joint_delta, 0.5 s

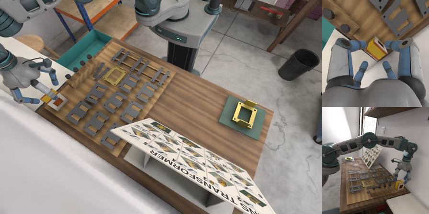R joints 18 -2 59 42 0 80 -16, 725 -202 106, -1 0 -100, 100 0 -1, 73, tips 0 -46 157, 46 0 157, 0 46 157, -46 0 157. Torso joints 592. Base. Camera 758 335 617, -37 -21 -91, -51 86 1

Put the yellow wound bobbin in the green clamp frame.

R501499499505497490504501t500500500i500500500m500500500r500500500 B500500500
